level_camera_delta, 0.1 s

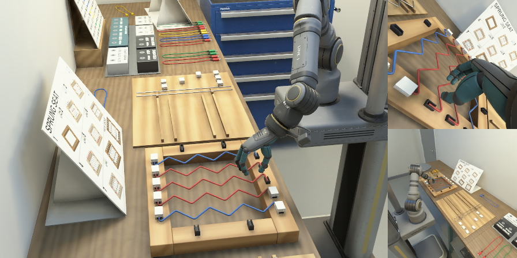R 135 670 927, -3 100 0, -100 -3 -8, 26, tips 12 19 104, 20 58 105, 5 58 105. Base. Camera 743, -1 51 86, 100 2 0

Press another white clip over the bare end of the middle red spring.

R464495559501500496504t500498500i500503500m500503500 B500500500
